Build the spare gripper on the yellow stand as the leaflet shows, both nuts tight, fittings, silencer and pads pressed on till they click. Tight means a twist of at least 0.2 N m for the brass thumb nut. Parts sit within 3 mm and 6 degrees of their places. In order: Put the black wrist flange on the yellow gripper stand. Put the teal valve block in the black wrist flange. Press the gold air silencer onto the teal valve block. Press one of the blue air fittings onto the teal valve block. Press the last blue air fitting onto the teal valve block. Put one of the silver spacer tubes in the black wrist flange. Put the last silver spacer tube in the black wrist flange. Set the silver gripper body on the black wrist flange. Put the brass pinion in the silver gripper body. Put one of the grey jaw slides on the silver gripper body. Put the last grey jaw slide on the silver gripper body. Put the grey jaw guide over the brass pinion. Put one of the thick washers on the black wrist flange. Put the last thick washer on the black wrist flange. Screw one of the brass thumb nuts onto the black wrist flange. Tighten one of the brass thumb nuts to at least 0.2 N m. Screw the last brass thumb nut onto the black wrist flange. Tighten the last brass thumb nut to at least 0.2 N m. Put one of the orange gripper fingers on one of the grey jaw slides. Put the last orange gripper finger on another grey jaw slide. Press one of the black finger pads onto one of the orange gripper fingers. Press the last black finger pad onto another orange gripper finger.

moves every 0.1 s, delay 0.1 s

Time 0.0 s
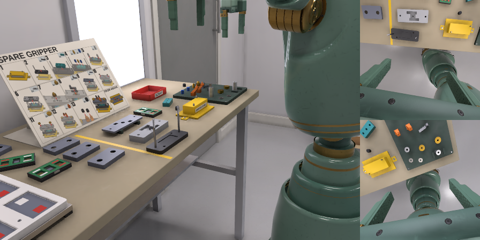C521 R548541573500600500563500578110e603483620 L503524489500600500563500578110e530461422

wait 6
B500501501
B501507506
L500500499 B502516513
B503524520
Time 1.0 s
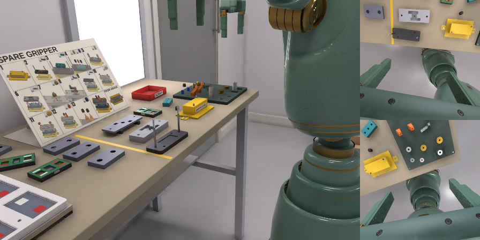C521 R544541569500600500561500579110e598483617 L502524485500600500561500579110e529461418

B503533526
B504540532
B504546537
R500499499 B504551541
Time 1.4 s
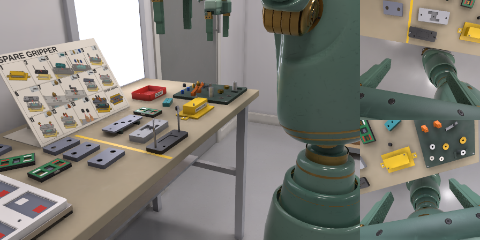C521 R526541549500600500553500585110e575483601 L491524460500600500553500585110e526461397

B505554544
B505556546
B504556545
B504554543
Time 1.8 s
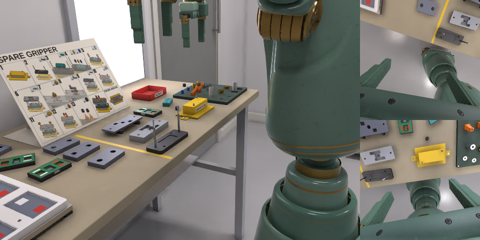C521 R506541521500600500543500590110e553483583 L482524429500600500543500590110e525461374

B505550541
B504545537
L501499502 B504540533
B503533527
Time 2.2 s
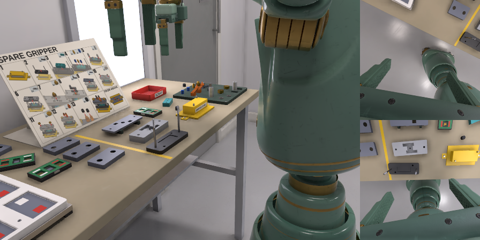C521 R490541491500600500531500595110e528483557 L478524397500600500531500595110e526461347

B502524519
B502515512
B501507505
R501500502
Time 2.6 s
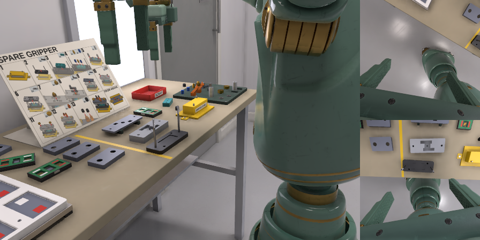C521 R484541477500600500526500596110e516483542 L477524383500600500526500596110e529461332

hold
hold
hold
hold
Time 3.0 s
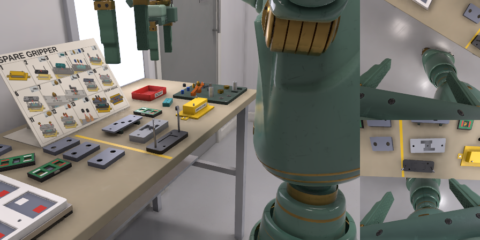C521 R485541477500600500526500596110e516483542 L477524383500600500526500596110e528461333

hold
R501498500500504500500
R501499500500510500500
R500509499500521500500
R500521498500531500500
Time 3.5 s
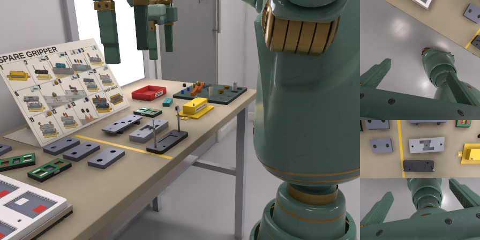C521 R485541478500600500533500594110e516483543 L477524383500600500526500596110e528461333

R501531497500537500500
R502538497500540500500
R500541497500540500500
R499542498500540501500
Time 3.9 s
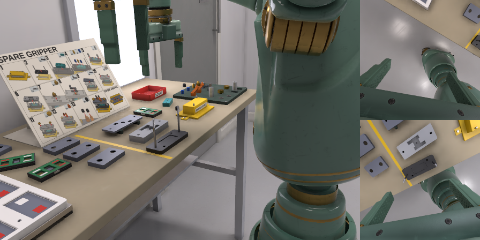C521 R485556476501600500582499557110e512495543 L477524383500600500526500596110e528461333

R499544497500540501500
R499547497500540500500
R499547497500541500500
R500545497500540501500
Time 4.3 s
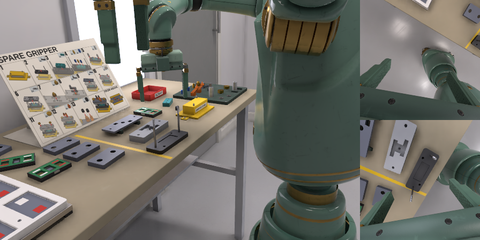C521 R484576475501600500600499500110e509510541 L477524383500600500526500596110e528461333

R501541498500537501500e500538499
R501535499500531501500
R501526500500519501500
R501517500500508500466
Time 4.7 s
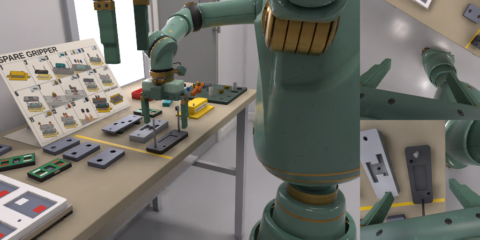C521 R484594474500600500587500451110e509524540 L477524383500600500526500596110e528461333

R501508500
hold
hold
hold
hold
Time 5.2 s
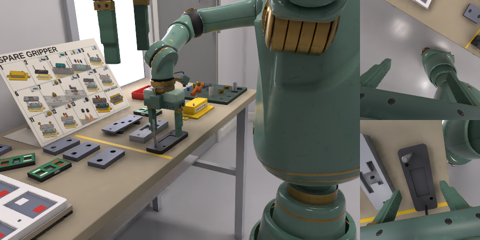C521 R484597474500600500585500447076e509525540 L477524383500600500526500596110e528461333

R502506502
R504512503500501501500
R503514502
R501512501
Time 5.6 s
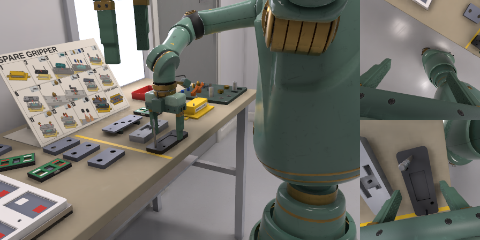C521 R485601475500600500584500447076e510528541 L477524383500600500526500596110e528461333

R501510500
R501507499
R501503499
hold
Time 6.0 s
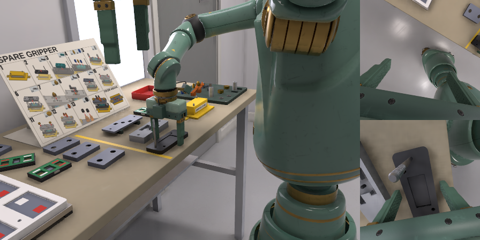C521 R485604475500600500584500447076e510530540 L477524383500600500526500596110e528461333

hold
R501499500500500500471
hold
hold
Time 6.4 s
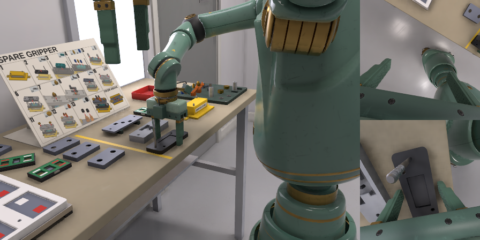C521 R486604475500600500585500447056e510530540 L477524383500600500526500596110e528461333

R500500500
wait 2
R500491503
R501482507
R502474520
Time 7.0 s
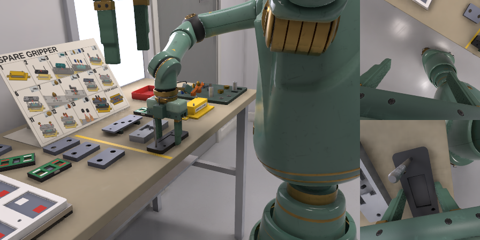C521 R485602476499600500585501447056e510527542 L477524383500600500526500596110e528461333

R503469534
R504470544499499500500
R506475548
R506479548
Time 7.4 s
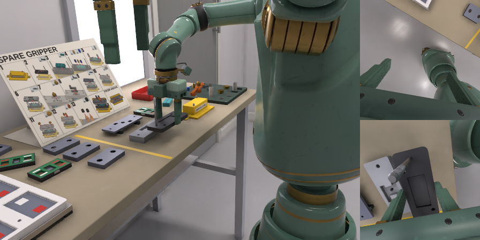C521 R486591489499600499585500447056e517520553 L477524383500600500526500596110e528461333

R505480548501500499500
R507482549501499499500
R509484550
R510486551
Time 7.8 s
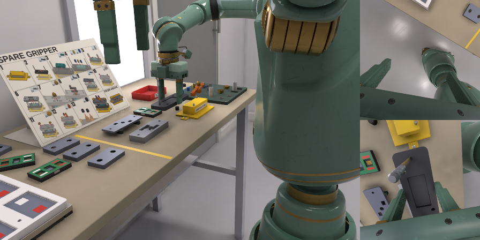C521 R488583510500600500586500448056e531513567 L477524383500600500526500596110e528461333

R509488551
R508492550501499500500
R507497547
R505503540
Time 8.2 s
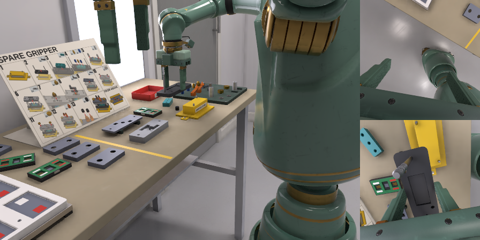C521 R491578535500600500586500449056e551510578 L477524383500600500526500596110e528461333

R503509532
R503511519
R503511507
R502510501
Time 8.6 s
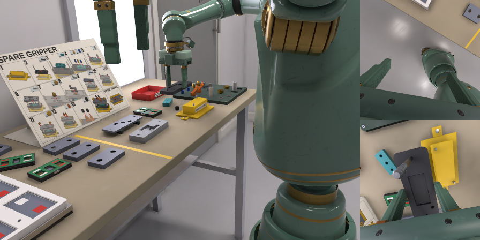C521 R492582546500600500586500449056e555511580 L477524383500600500526500596110e528461333

R501508500
R501504500
hold
hold
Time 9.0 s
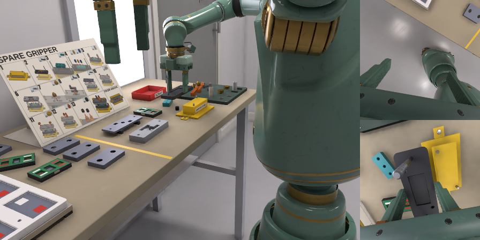C521 R493586547500600500586500449056e555513580 L477524383500600500526500596110e528461333

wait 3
R500498499
hold
hold
R501498500
hold
R504496499
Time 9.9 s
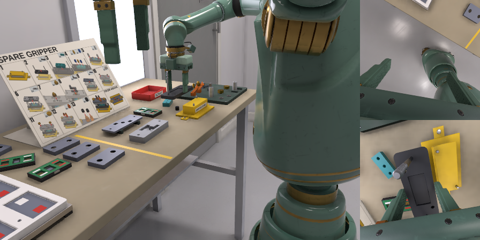C521 R493586547500600500586500449056e555513580 L477524383500600500526500596110e528461333

R511493497
R520492494
R529496491
R530501490499500500500
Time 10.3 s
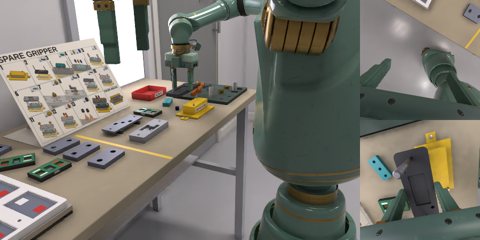C521 R501584544499600500586501449056e562513581 L477524383500600500526500596110e528461333

R525505492
R518507495
R510506497
R504506498
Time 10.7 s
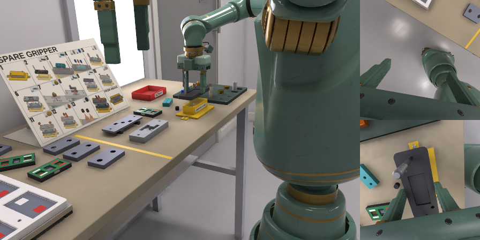C521 R509586542499600500586500449056e568514582 L477524383500600500526500596110e528461333

R502506500
R501504500
R500501500
hold
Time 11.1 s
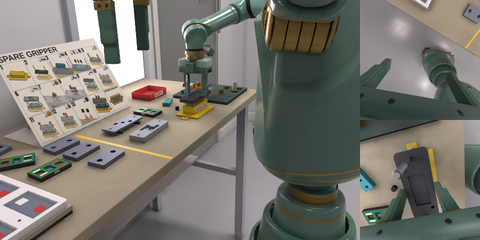C521 R509589542500600499586500449056e567515582 L477524383500600500526500596110e528461333

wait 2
R500500499
hold
R500501498
R500502498
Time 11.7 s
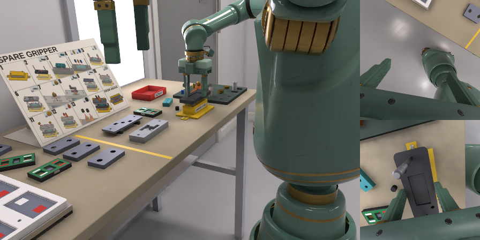C521 R509589542500600499586500449056e567515582 L477524383500600500526500596110e528461333

R500503499
R500502500
R500502500
R500502500
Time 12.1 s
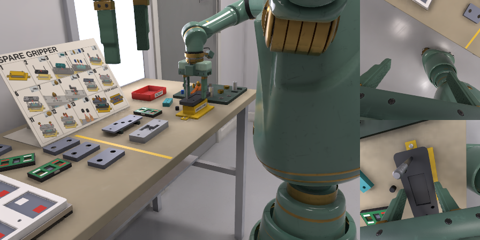C521 R509591542500600499586500449056e566516582 L477524383500600500526500596110e528461333

R501503500
R501503500
hold
hold
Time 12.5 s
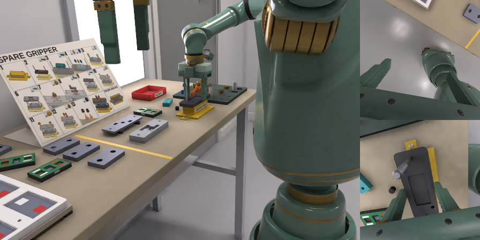C521 R509593542499600499586500449056e566516582 L477524383500600500526500596110e528461333

R500499501
hold
hold
R501499500
R501500500500500500515
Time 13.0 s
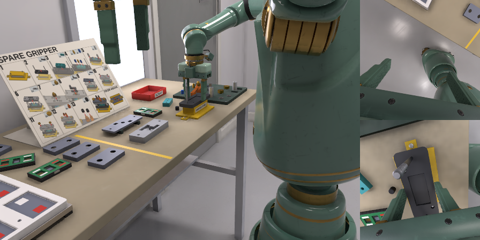C521 R509593542499600499586500449056e566516582 L477524383500600500526500596110e528461333

R501500500500500500510
hold
hold
hold
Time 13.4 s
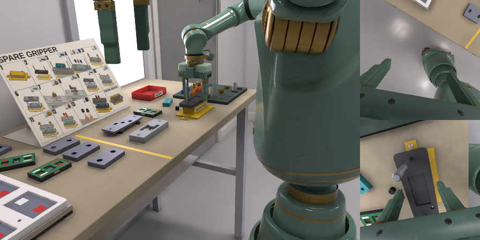C521 R509593542500600499586500449066e566516582 L477524383500600500526500596110e528461333

hold
R500493501
R498487503
R492483509500496500500
R484484517501492500500
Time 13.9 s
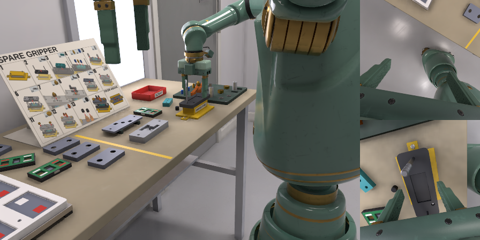C521 R508589543499600499587500450066e567515582 L477524383500600500526500596110e528461333

R475492526501490500500
R468500533500488500478e481494497
R466507534500488500500
R467510532500488500500
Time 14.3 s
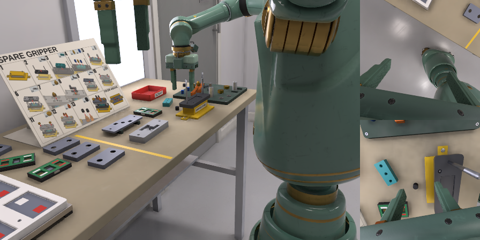C521 R496587555500600499594500465045e562513581 L477524383500600500526500596110e528461333

R471513528501489500500
R476514524501490501500
R484514517501493501500
R492512510
